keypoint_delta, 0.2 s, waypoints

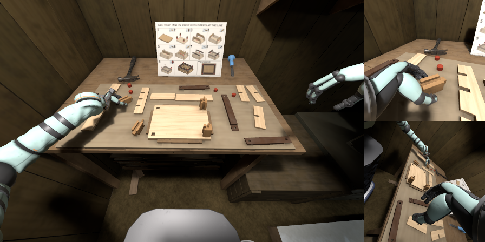R 353 210 231, 0 100 0, -88 0 47, 38, tips 13 14 105, 17 65 105, 3 65 105. L -306 433 490, 50 74 46, 68 -1 -73, 46, tips 12 -10 104, 18 -68 106, 4 -69 105. Base. Head 1 42. Camera 465, 0 77 64, 100 0 0

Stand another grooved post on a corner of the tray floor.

R500500500t499500500i500500500m500499500 L501502500496500503502500497t500501500i500500500m500500500 B500500500 E500500
